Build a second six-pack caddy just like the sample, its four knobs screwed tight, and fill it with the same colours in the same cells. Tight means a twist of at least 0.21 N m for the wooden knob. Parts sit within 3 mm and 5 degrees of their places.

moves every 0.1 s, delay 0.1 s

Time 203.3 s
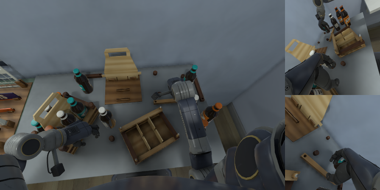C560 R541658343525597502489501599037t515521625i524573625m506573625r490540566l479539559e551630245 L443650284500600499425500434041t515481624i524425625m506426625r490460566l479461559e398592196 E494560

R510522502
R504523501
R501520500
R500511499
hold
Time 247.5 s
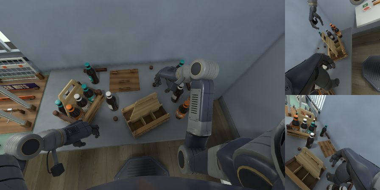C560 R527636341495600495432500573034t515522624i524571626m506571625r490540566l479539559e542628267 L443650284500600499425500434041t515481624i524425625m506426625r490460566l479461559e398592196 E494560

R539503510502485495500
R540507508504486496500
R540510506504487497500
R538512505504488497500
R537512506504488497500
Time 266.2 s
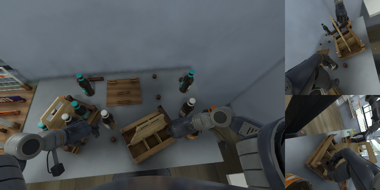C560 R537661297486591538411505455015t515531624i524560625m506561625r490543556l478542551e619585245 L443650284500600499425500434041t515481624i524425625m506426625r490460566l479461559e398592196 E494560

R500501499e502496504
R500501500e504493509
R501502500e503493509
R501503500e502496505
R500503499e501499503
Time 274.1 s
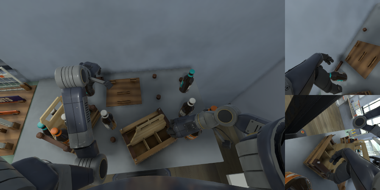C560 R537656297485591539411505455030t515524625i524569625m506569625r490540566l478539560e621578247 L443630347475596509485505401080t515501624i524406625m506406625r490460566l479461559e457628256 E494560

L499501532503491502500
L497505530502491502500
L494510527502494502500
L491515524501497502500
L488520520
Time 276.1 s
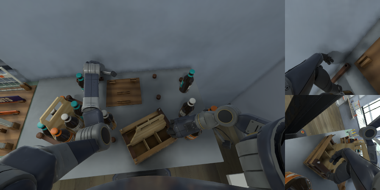C560 R537656297485591539411505455030t515524625i524569625m506569625r490540566l478539560e621578246 L428670383466594507503509400080t515501624i524406625m506406625r490460566l479461559e457620277 E494560

L497512500
hold
hold
hold
hold
L498502499
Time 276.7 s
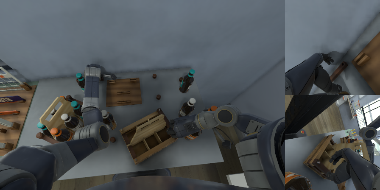C560 R537656297485591539411505455030t515524625i524569625m506569625r490540566l478539560e621578246 L427675383466594507503509400080t515501624i524406625m506406625r490460566l479461559e457620277 E494560

L498504500
L498505500e502497505
L498505500
L499505500
L499504500
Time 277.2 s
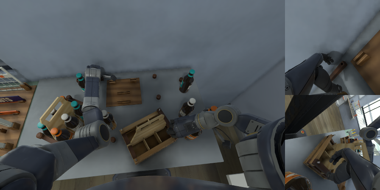C560 R537656297485591539411505455030t515524625i524569625m506569625r490540566l478539560e621578246 L426678384466594507503509400080t515501624i524406625m506406625r490460566l479461559e457619279 E494560

L498504500
L498504499
L498504500500500500500
L499505500
L499505500
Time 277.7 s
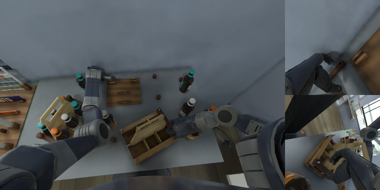C560 R537656297485591539411505455030t515524625i524569625m506569625r490540566l478539560e621578246 L426680385466594507503509400080t515501624i524406625m506406625r490460566l479461559e456619280 E494560

L499505499
L499505499
L499505499
L499505499
L499505499
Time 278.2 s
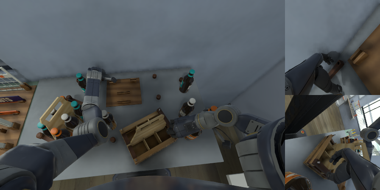C560 R537656297485591539411505455030t515524625i524569625m506569625r490540566l478539560e621578246 L426683385466594507503509400080t515501624i524406625m506406625r490460566l479461559e456618281 E494560

L499505499
L499505499
L499505499
L499505499
L499505499500500500500
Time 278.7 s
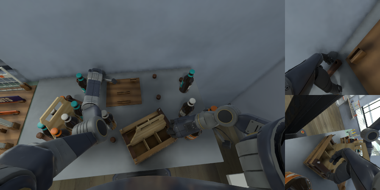C560 R537656297485591539411505455030t515524625i524569625m506569625r490540566l478539560e621578246 L425687385466594507503509400080t515501624i524406625m506406625r490460566l479461559e455618282 E494560

L499504499
hold
hold
L499500500t500498500i500503500m500503500
Lt500489500i500512500m500511500
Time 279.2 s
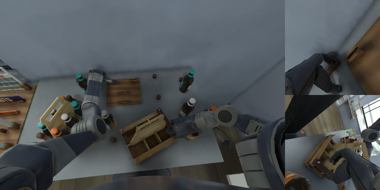C560 R537656297485591539411505455030t515524625i524569625m506569625r490540566l478539560e621578246 L425688385465594507503509400080t515501624i524406625m506406625r490460566l479461559e455617282 E494560

L499500501t500488500i500513500m500512500
Lt500488500i500512500m500512500
L499500501t501489500i500505500m500505500
L499500501t501496500i500504500m500505500
Lt501497500
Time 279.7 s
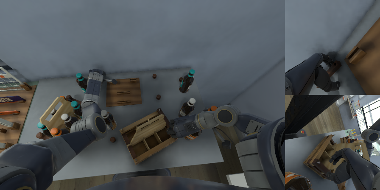C560 R537656297485591539411505455030t515524625i524569625m506569625r490540566l478539560e621578246 L425688386465594507503508400051t514487624i524421625m506420625r490460566l479461559e454616284 E494560

Lt501500500i500501500m500501500
Lt501494500i500503500m500502500r500500499
Lt501487499i499506500m500506499r500500497l500500498
Lt501487498i499507499l501500497
L500500500t502484497i499509499m500509498r500500497
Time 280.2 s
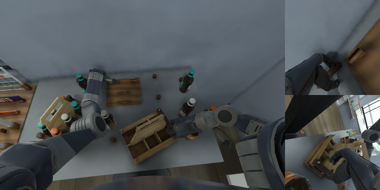C560 R537656297485591539411505455030t515524625i524569625m506569625r490540566l478539560e621578246 L425688386465594507503508400042t515481624i524425625m506425625r490460565l479461559e454616284 E494560

Lt501486497i500509498m500509498r500500497l501499498
L499499500t501489498i500508499m500508499r500500497l500500498
L499499500t499508503i501501501m501498502r500500504l500501504
L499500501t499505502i500498501m500498501l500501504
Lt500496499i500501500m500502499r500499502l500500501
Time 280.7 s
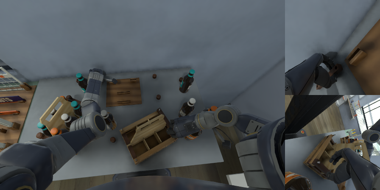C560 R537656297485591539411505455030t515524625i524569625m506569625r490540566l478539560e621578246 L425689387465594507503509400021t516470623i523435625m506433625r490460563l479461558e453615285 E494560

Lt501483495i499508498m500509497r500500497l501500497
Li499508498r500500497l501500497
Li499507498m500507498r500500497l501499497
Li499507498m499507498r500500497l500500498
Ll500500498
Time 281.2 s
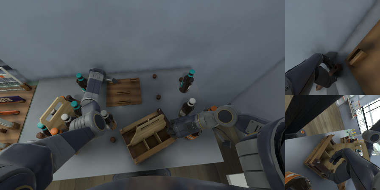C560 R537656297485591539411505455030t515524625i524569625m506569625r490540566l478539560e621578246 L425689387465594507503509400016t516466623i523436624m506435624r490460561l479460555e453615285 E494560

Lr500500497l500500498
Lt501487496m500507498l500499498
L499497499r499499498
L500489498i500507498l500499499
L500482498r500499499l500499499
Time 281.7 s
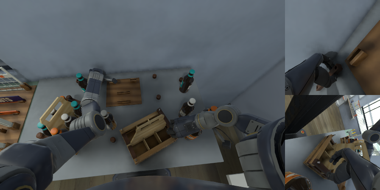C560 R537656297485591539411505455030t515524625i524569625m506569625r490540566l478539560e621578246 L425687387465594507503509400015t516466623i523436624m506436624r490459558l479460552e454616284 E494560

L499480498m500508498r500499499
L499479498
L500479498
L501479498t501486496m499508497r500499499l500499499
L501479498
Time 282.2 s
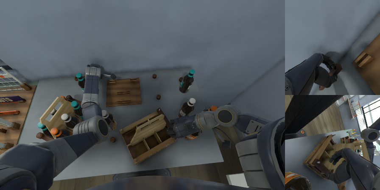C560 R537656297485591539411505455030t515524625i524569625m506569625r490540566l478539560e621578246 L426676387466594507503509400015t516467623i524437624m506436625r490458557l478459551e457618281 E494560

L502478498
L503478498
L504478498
L504477497
L503476496
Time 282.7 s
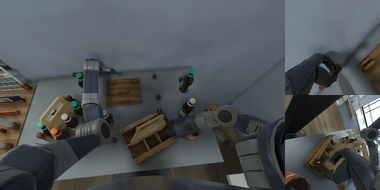C560 R537656297485591539411505455030t515524625i524569625m506569625r490540566l478539560e621578246 L427665386466594507503509400015t516467623i524437624m506436625r490458556l478458551e458618280 E494560

L503476497
L504476498
L503476499
L503475499
L504475498e507495505
